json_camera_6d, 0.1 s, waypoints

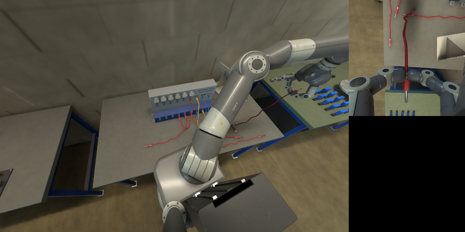R 659 -130 659, 1 50 87, -29 -83 48, 1, tips 0 -13 158, 30 114 166, 0 11 161, -30 115 165. Base. Head -24 56. Camera 1698, 0 -55 -83
{"arm": {"position": [0.659, -0.130, 0.659], "rotation": [-0.956, 0.261, -0.134, -0.293, -0.826, 0.481], "gripper": 0.001, "thumb": [0.000, -0.013, 0.158], "index": [0.030, 0.114, 0.166], "middle": [0.000, 0.011, 0.161], "ring": [-0.030, 0.115, 0.165]}, "base": [0.000, 0.000, 0.000], "head": [-0.416, 0.986]}

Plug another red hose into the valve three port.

{"arm": {"position": [0.626, -0.132, 0.632], "rotation": [-0.955, 0.288, -0.076, -0.288, -0.827, 0.483], "gripper": 0.000, "thumb": [0.000, -0.009, 0.156], "index": [0.030, 0.117, 0.164], "middle": [0.000, 0.004, 0.158], "ring": [-0.030, 0.115, 0.165]}, "base": [0.001, 0.000, 0.001], "head": [-0.410, 0.986]}
